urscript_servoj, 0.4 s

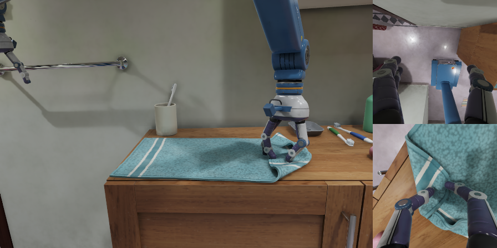R joints 120 54 62 -32 -55 -74, 468 -621 23, -9 3 -100, 71 71 -5, 37, tips 0 -9 145, 12 27 147, -12 64 147. L joints 131 0 65 0 -65 90, 659 226 220, 0 0 -100, 0 -100 0, 126, tips 0 75 145, 12 -74 147, -12 -74 147. Torso joints 737. Camera -153 -452 267, 96 11 -25, 10 -99 -5
servoj([2.0879, 0.9466, 1.0861, -0.5617, -0.9627, -1.2846]) # right
rq_move(180) # right
set_thumb([0.000, -0.009, 0.145]) # right
set_index([0.012, 0.027, 0.147]) # right
set_middle([-0.012, 0.064, 0.147]) # right
servoj([2.2894, 0.0012, 1.1376, 0.0003, -1.1348, 1.5679]) # left
rq_move(0) # left
set_thumb([0.000, 0.075, 0.145]) # left
set_index([0.012, -0.074, 0.147]) # left
set_middle([-0.012, -0.074, 0.147]) # left
set_torso([0.737])

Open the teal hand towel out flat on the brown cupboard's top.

servoj([2.0786, 0.9430, 1.0812, -0.5586, -0.9619, -1.2852]) # right
rq_move(202) # right
set_index([0.012, 0.003, 0.143]) # right
set_middle([-0.012, 0.064, 0.146]) # right
servoj([2.2871, 0.0002, 1.1331, 0.0006, -1.1374, 1.5685]) # left
